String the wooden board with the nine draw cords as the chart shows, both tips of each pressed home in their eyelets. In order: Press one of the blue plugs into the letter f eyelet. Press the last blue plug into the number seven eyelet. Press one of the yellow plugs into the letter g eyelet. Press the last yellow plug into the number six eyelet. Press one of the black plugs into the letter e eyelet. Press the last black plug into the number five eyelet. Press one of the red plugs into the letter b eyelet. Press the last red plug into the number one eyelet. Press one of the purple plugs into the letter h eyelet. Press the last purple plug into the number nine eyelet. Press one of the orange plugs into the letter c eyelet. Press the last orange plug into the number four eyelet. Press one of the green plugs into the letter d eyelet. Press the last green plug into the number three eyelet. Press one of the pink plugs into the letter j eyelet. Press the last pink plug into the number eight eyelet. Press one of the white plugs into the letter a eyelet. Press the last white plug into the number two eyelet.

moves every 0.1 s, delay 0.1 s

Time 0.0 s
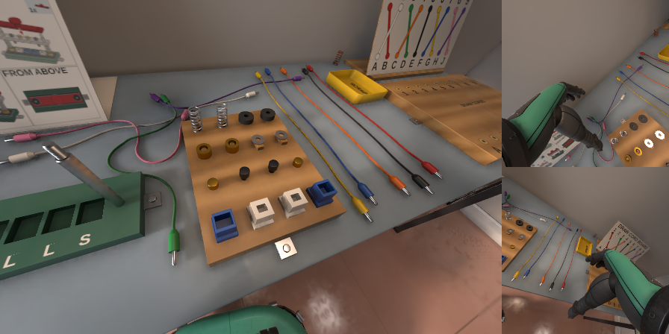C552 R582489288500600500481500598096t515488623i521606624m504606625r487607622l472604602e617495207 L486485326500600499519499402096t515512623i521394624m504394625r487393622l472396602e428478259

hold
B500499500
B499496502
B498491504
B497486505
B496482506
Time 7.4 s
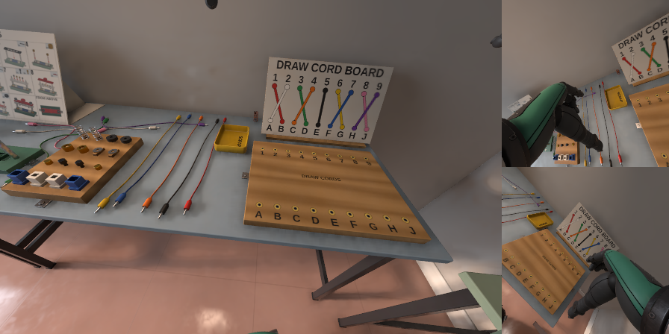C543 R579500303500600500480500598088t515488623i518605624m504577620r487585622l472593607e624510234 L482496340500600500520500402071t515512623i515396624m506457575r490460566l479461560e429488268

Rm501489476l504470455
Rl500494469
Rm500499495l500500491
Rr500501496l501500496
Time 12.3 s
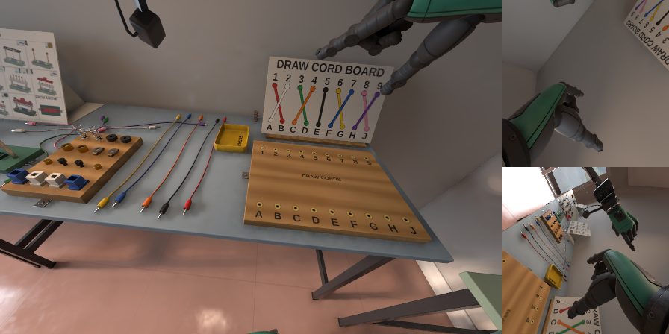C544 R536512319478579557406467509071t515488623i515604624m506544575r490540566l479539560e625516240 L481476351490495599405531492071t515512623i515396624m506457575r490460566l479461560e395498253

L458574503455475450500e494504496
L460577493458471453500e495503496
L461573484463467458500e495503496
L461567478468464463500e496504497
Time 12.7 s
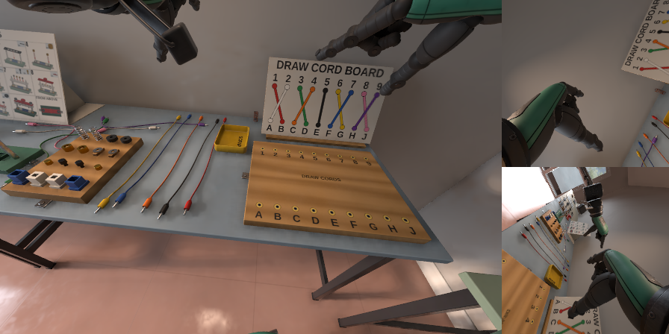C543 R536512319478579557406467509071t515488623i515604624m506544575r490540566l479539560e625516239 L462512350480567571460561431071t515512623i515396624m506457575r490460566l479461560e392501251

L461559476473462467500e497502497
L462550475477461472500e498500497
L464543475481462477500e499500498
L466537474485462482500e498503499
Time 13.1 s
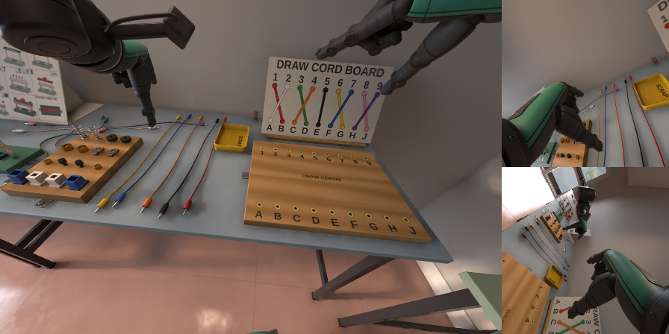C544 R536512319478579557406467509071t515488623i515604624m506544575r490540566l479539560e625516239 L446537338491595531531532411071t515512623i515396624m506457575r490460566l479461560e389503249

L468530474488463486500e498501498
L471526475489465490500e499500499
L474521475491468493500e499500499
L477517476493471495500e499501499
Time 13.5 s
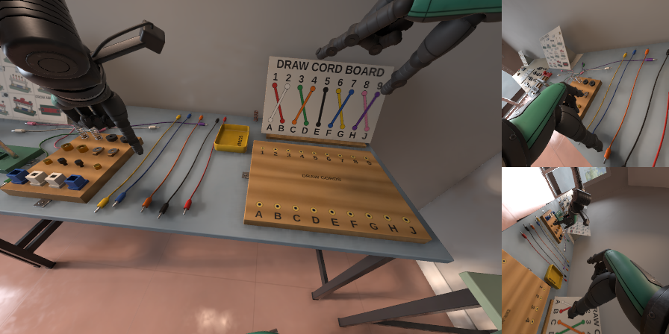C544 R536512319478579557406467509071t515488623i515604624m506544575r490540566l479539560e625516240 L433551325500599512578507438071t515512623i515396624m506457575r490460566l479461560e388503248

L480513477494474497500e499501499
L482511479494477499500e499502500
L485508482495480500500e499501500
L488506485497484500500e500501500
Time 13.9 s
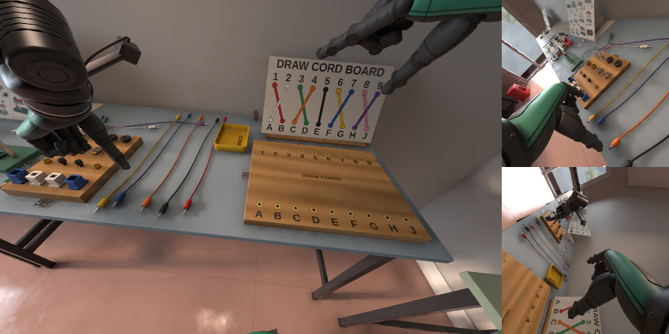C544 R536512319478579557406467509071t515488623i515604624m506544575r490540566l479539560e625516240 L425556315501600504596500470071t515512623i515396624m506457575r490460566l479461560e387504247

L491504488497487501500
L493503491497491501500
L496501495499494501500
L498501497
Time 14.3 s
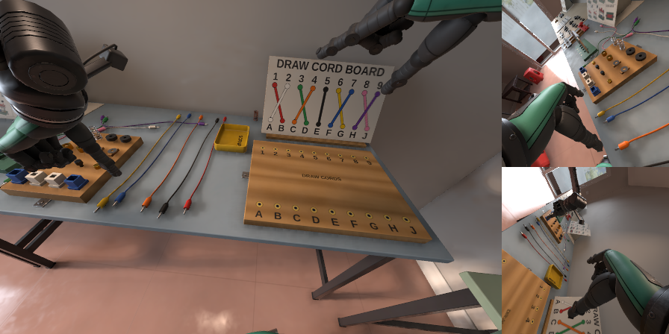C544 R536511319478579557406467509071t515488623i515604624m506544575r490540566l479539560e625516239 L421558310500600500599500488071t515512623i515396624m506457575r490460566l479461560e387505246

hold
hold
L500499500
hold
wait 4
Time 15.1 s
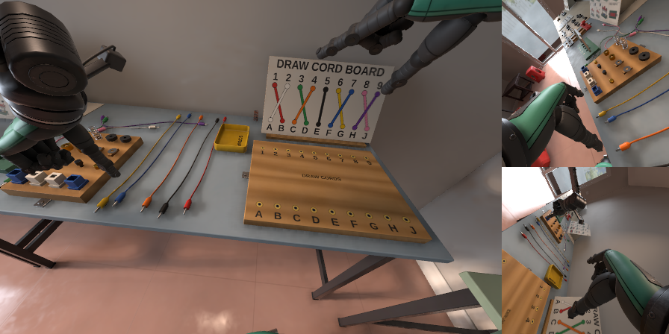C544 R536511319478579557406467509071t515488623i515604624m506544575r490540566l479539560e625516240 L421558309500600500599500489071t515512623i515396624m506457575r490460566l479461560e386505246

R493500500t500505501i500495501e499496504 L501503499t500495501i500505501e501498499
R486500501t500511501i500489501e497491507 L501508499t500489501i500511501e502496500
R477500503t500512501i500488500e493476504 L500513500499499500500t500488501i500511500e503496501
R469500504t500511499i500492498e487462502 L500517500t500487500i500507499e502499503
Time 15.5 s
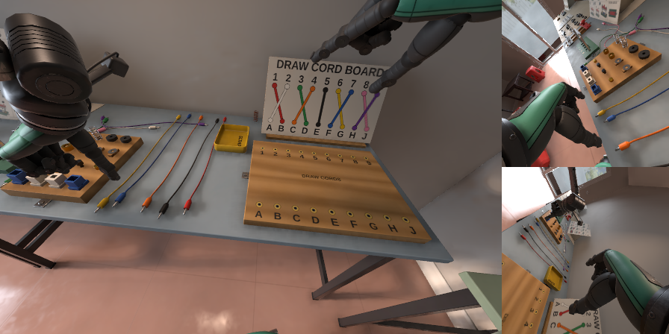C544 R532512319478579557406467509058t515496624i515594626m506544575r490540566l479539560e624514241 L421561309500600500599500489057t515504624i515406626m506457575r490460566l479461560e387504246

R459500505t500510494i500492490e480452504 L500519499t500488500i500508499e500503503
R452499505t500512486i500489483e473448508 L500519499500499499500t500487500i500512500
R449500505t501511484i501490485e467450511 L500515500t500488500i500512500
R449500506t501509488i501491492e463454513 L500509500t500489500i500512500
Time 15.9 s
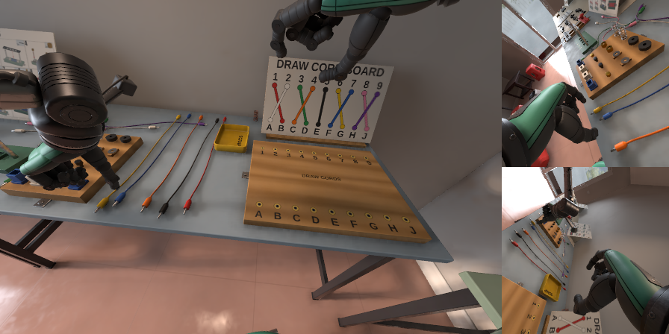C544 R513512321479580557406468509034t516512615i516579612m506544575r490540566l479539560e615494243 L421569309500600499600500491035t515488624i515419625m506457575r490460566l479461560e387505248

R449501506t501511495i501490498e462463517 L500505500t500491500i500512500
R450500506i501495500e462471521 Lt500492500i500510500
R453500505t500503500i501495500e464478521 Lt500492500i500505500
R458499504e467482517 Lt500499499i500504499
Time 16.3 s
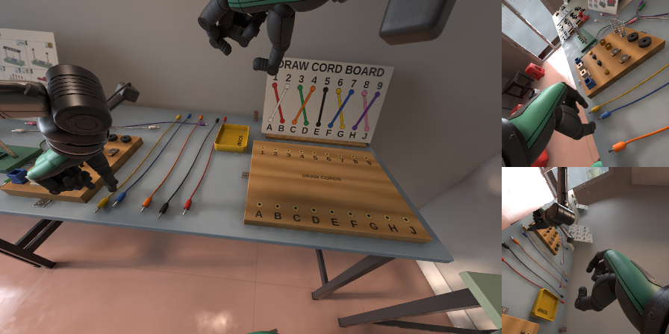C544 R491513324479580556406468509018t517523607i517570608m506544575r490540566l479539560e598476250 L421571309500600499600499491017t515477624i515432625m506457574r490460566l479461560e387506249

R469500503t500500499e475489513 Lt501488497i502514496m500500498r500499498l500499498
R480499503t501502500e484494509 Lt500498500i500501500m500499500r499500500l500499500
R491498502t501503500e493498504 Lt500493499i500505499m500500499r500500499l500500499
Rt500500499i500498500 Lt499505502i498494502m500500501r500500501l500500501
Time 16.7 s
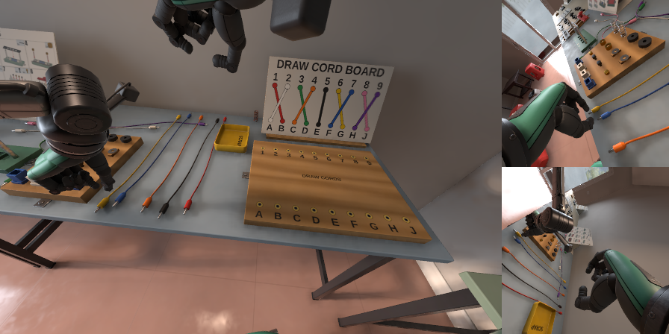C544 R479513325478580556406468509016t517524606i518567608m506544575r490540566l479539560e587471257 L421571309501600499600499491007t516470623i516439624m506456574r490460565l479460559e387506248

R500499500t500503498i501495498m500500498r500500498l500501498 Lt499503501i499496501
Rt500501500i500499500m500500499r499500500l500501500
R500500500501500500500t500501501i499502500m500500501r500500501 Lt500498500i500501500
Rt500500501m500500501r500500501l500500501 L500504501t500495499i500503499
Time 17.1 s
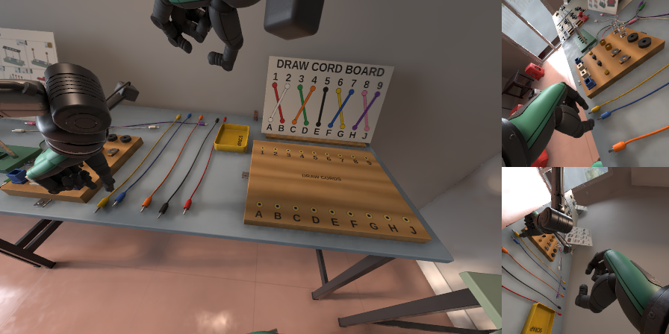C544 R479513325478579557406467509013t517527606i518565607m506543573r490540566l479539559e586471257 L421571309501600499600499491011t515472624i515435625m506456574r490460566l479461560e387506248

L500509502t500498500i500500501
L501515504t500498500i500501500
L501520505t501495499i501505499m500500498r500500498l500500499
L501519505t500500501i500501500m500500501r500501500l500501500
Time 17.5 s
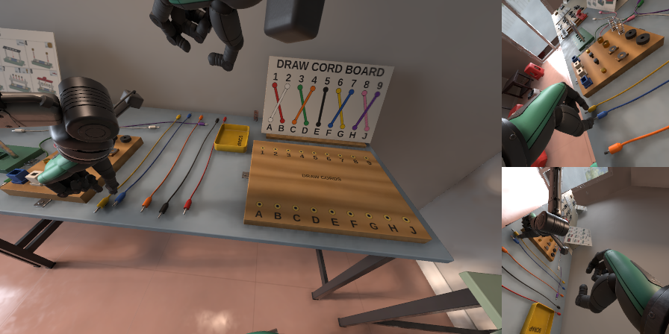C544 R479513325478579557406467509014t517527606i517567607m506543574r490540566l479539560e586470257 L422576310501600499600499491007t515469624i515437625m506456574r490460566l479461560e388507250

L501516504t500501500m500500501r500500501
L501511502m500500501r500500501
L500507501t500501500
L500506500
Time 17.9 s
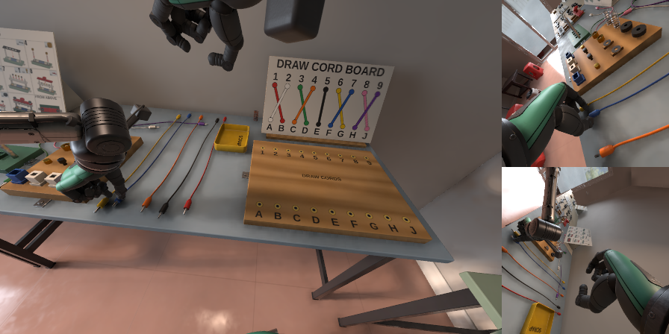C544 R479513325478579557406467509014t517527606i517567607m506543574r490540566l479539560e586470257 L422582312500600499600499491006t515468624i515437626m506456575r490460566l478461560e389510253

L500508499
L500509499
L500508500
L500505500e502498502
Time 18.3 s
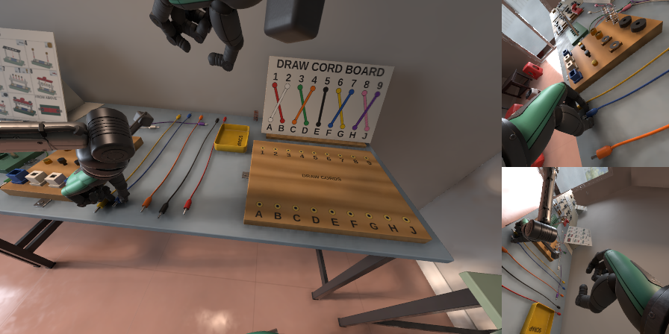C544 R479513325478579557406467509014t517527606i517567607m506543574r490540566l479539560e586470257 L422585312500600499600500491007t515469624i515438626m506456575r490460566l478461560e389512253

Le502498502
hold
hold
hold
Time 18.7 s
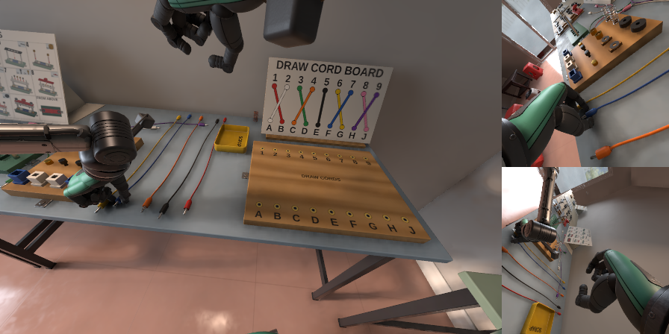C543 R479513325478579557406467509014t517527606i517567607m506543574r490540566l479539560e586470257 L422586312500600500600500491007t515469624i515438625m506456575r490460566l478461560e389512254

R500499500
hold
hold
L500503500
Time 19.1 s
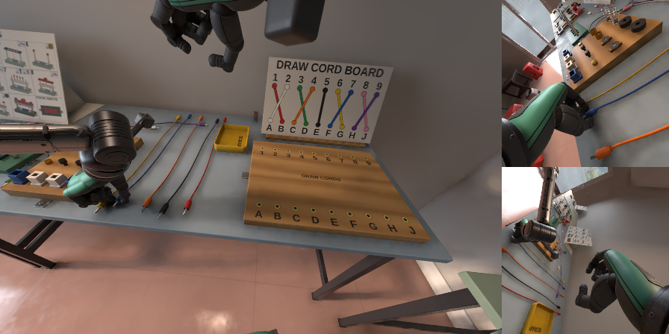C543 R479513325478579557406467509014t517527606i517567607m506543574r490540566l479539560e586471257 L422586312500600500600500491007t515469624i515438625m506456575r490460566l478461560e389511254

L500502500
hold
L500501500t500497500i500503500
Lt500495500i500505500
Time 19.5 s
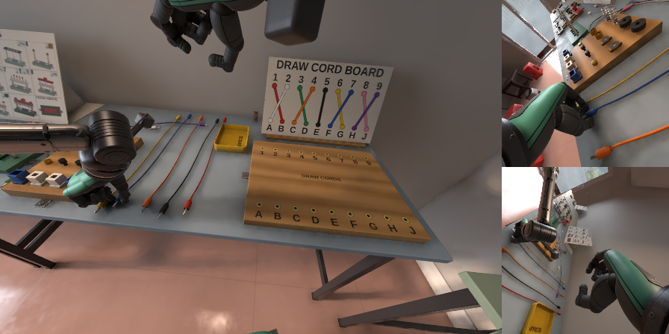C543 R479513325478579557406467509014t517527606i517567607m506543574r490540566l479539560e586470257 L422586312500600500600500491007t515469624i515438625m506456575r490460566l478461560e389511254

Lt500495500i501506500
Lt500495500i501507500
Lt500498499i501504499
Lt500494498i501508497m500500499r500500499l501499499
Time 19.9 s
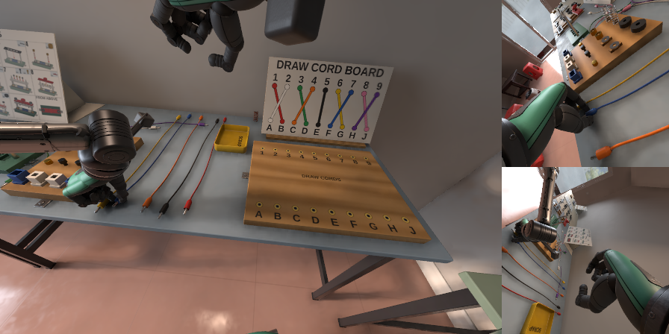C543 R479513325478579557406467509014t517527606i517567607m506543574r490540566l479539560e586471257 L422585312500600500600500491001t515465625i515440627m506456575r490460566l478461560e389511254

Lt501490496i502512495m500500497r500500497l501500497
Lt501488496i502512495l501500497
Li502512496m500500497r500500497l501500497
Lm500500497r500500497l501499497
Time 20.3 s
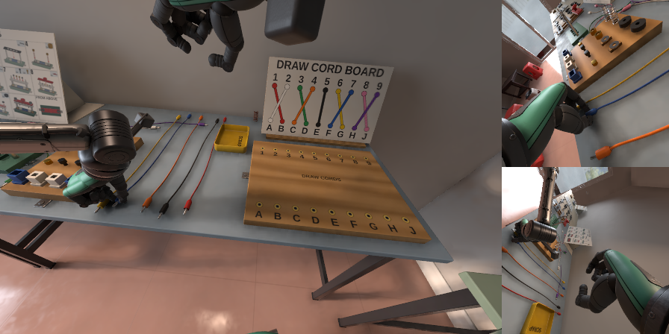C543 R479513325478579557406467509014t517527606i517567607m506543574r490540566l479539560e586470257 L422586312500600500600500491000t515464624i516442625m506456572r490460563l479461557e389511254

Lm500500497r500500497
Lm500500497r500500497l500500498
Lm500500497r500500497l500500498
hold
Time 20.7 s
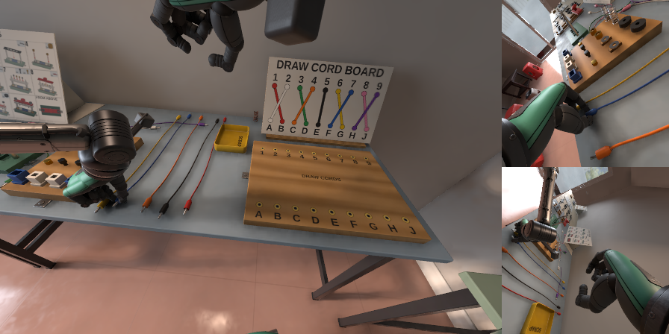C543 R479513325478579557406467509014t517527606i517567607m506543574r490540566l479539560e586471257 L422586312500600500600500491000t515464624i516442625m506456568r490460560l479460554e389511254

L500498500t502488496i502511496m500500497r500499498l500499498
L500493500500500500500
L500486500500502500500m500500497l500499499
L500479499500505500500m500499498r499499499l500499499
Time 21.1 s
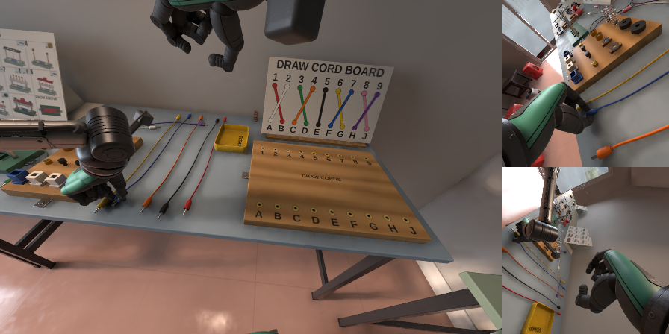C544 R479513325478579557406467509014t517527606i517567607m506543574r490540566l479539560e586470257 L422584312500600500600500490000t515464624i516442625m507456565r491459557l479459552e389511253

L499474498500512500500
L498472498500519500500
L498470499500525500500m500500499r500498499e487491473
L498469499500530500500
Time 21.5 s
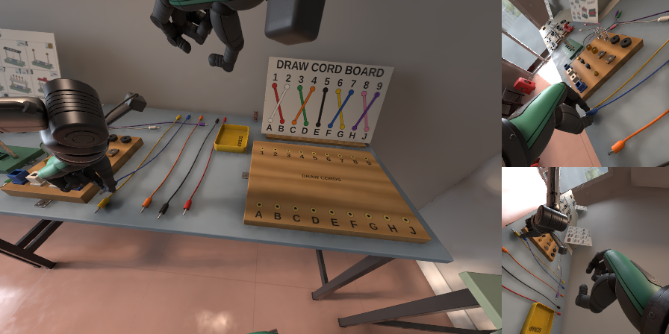C543 R479513325478579557406467509014t517527606i517567607m506543574r490540566l479539560e586471257 L421573312501600499595499469001t515464624i516442625m507455563r490459557l478459551e386508247

L497469498501532501500
L497470497500532501500
L497469498500532500500
L497469498500532500500
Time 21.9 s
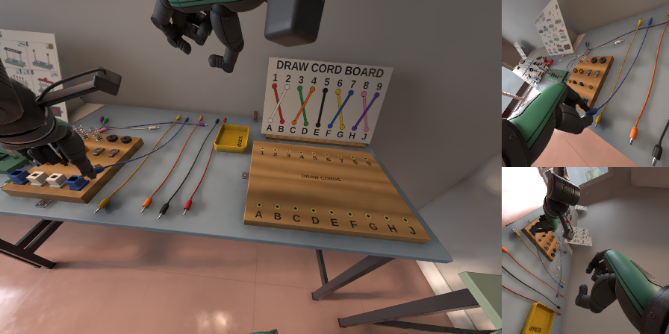C543 R479513325478579557406467509014t517527606i517567607m506543574r490540566l479539560e586471257 L420559311500600499570500429001t515464624i516442625m507455563r490457556l478459551e379509233

L497469498501532500500
L497470498501532499500
L497471498503530495500
L496472497504528491500
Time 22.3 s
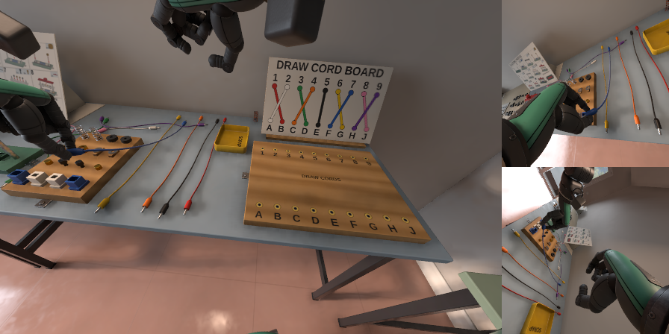C543 R479513325478579557406467509014t517527606i517567607m506543574r490540566l479539560e586471257 L419546311502600501529500404001t515464624i516442625m507455562r490457556l478459551e374514221

L494473497506526486500
L494475498508525481500
L494476498509524479500
L494476498509523478500
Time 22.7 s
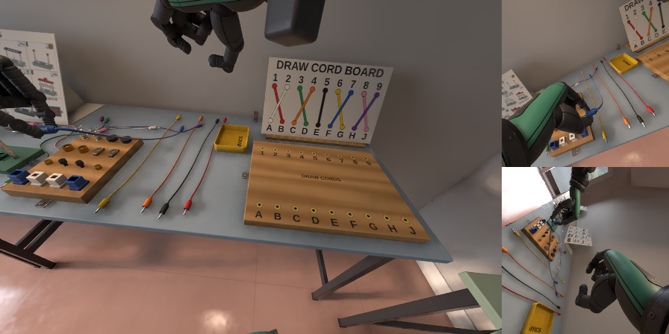C543 R479513325478579557406467509014t517527606i517567607m506543574r490540566l479539560e586471257 L418534310526596506491509401001t515464624i516442625m507455562r490457556l478459551e372521211

L494476499508523477500
L495476499508523477500
L495476500509523477500
L496478500508522478500
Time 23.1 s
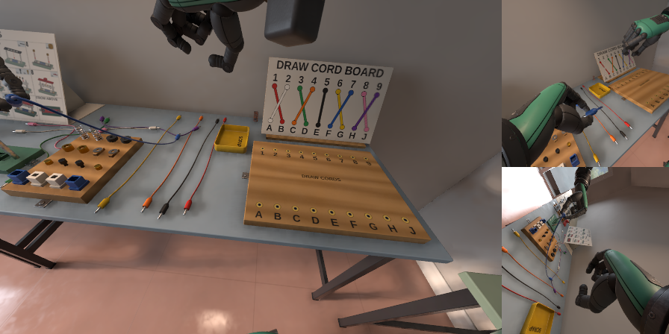C543 R479513325478579557406467509014t517527606i517567607m506543574r490540566l479539560e586470257 L417523309558582504465529411001t515464624i516442625m507455562r490457556l478459551e372524209

L497485500506517484500
L499491500504511490500
L500493500502508492500
Re500500499 L500493500502507493500e501504512
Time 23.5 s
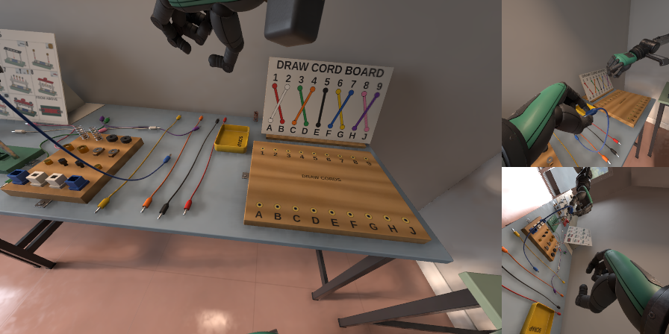C543 R479513325478579557406467509014t517527606i517567607m506543574r490540566l479539560e586470257 L416516309574568497455545423001t515464624i516442625m507455562r490457556l478459551e372523215

Re499500499 L499493500502507493500e500511515
L499494500502507493500e501515516
L499492500503509492500e502519520
L499488500504512489500e504523529
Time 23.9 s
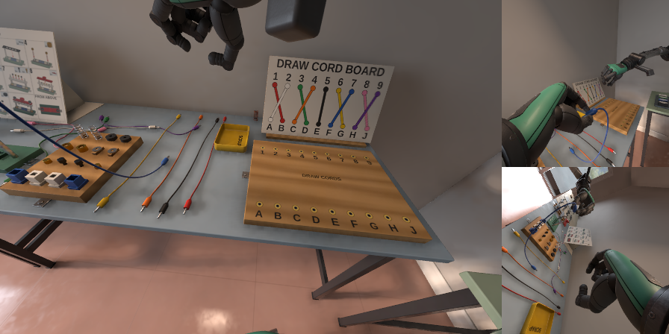C544 R479513325478579557406467509014t517527606i517567607m506543574r490540566l479539560e586470256 L416512309580560491452553430001t515464624i516442625m507455562r490457556l478459551e372526220

L499487501505513487500e507524531
L504492504504510490500e508520526
L511498507502506494500e507514520
L522505513501503497500e507513518
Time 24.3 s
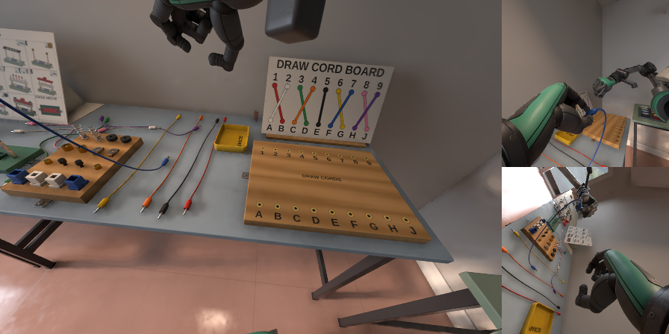C544 R479513325478579557406467509014t517527606i517567607m506543574r490540566l479539560e586470256 L417508310586548481451565442001t515464624i516442625m507455562r490457556l478459551e375536232

L532510518e510518521
L538512522e514522525
R500500501e503503505 L541513525e518524528
R500502502 L543514526e522525530
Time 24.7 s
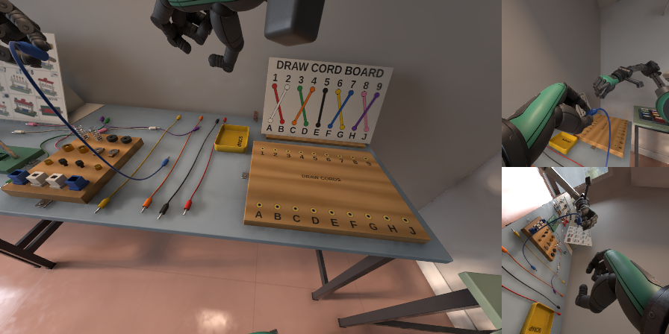C543 R479513325478579557406467509014t517527606i517567607m506543574r490540566l479539560e586470256 L431513318586547479450566443001t515464624i516442625m507455562r490457556l478459551e379544241

R500504506 L543514526e522520527
R499507511e499505512 L543514525
R497511515e499508518 L542514525
R497514519e497509520 L543514525
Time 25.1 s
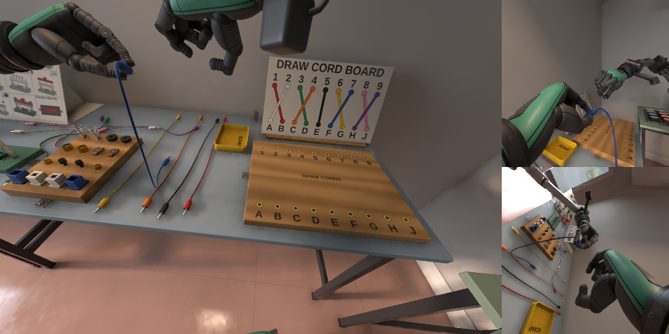C544 R479516329478579557406467509014t517527606i517567607m506543574r490540566l479539560e586472260 L450519329586547479450565443001t515464624i516442625m507455562r490457556l478459551e389552253

R497515520e496509519 L542514525
R498512516e496507516 L538512523500499500500
R498508510 L533510519
R499502505 L524507513
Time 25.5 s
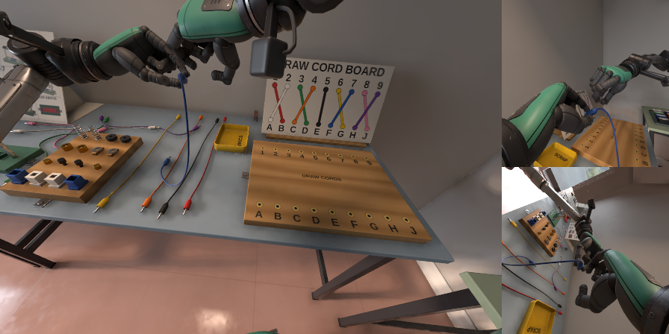C544 R477522336478579557406467509014t517527606i517567607m506543574r490540566l479539560e584476268 L467525340586547479450565443001t515464624i516442625m507455562r490457556l478459551e398554262

Re502505505 L514505508
L506502504
R500500500
hold
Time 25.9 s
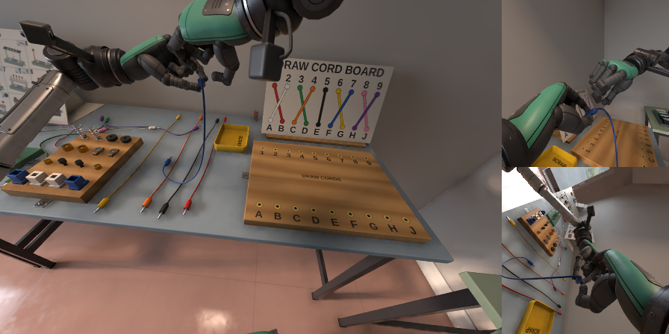C544 R477522337478579557406467509014t517527606i517567607m506543574r490540566l479539560e584477270 L473527343586547479451565443001t515464624i516442625m507455562r490457556l478459551e403554266

hold
hold
hold
hold
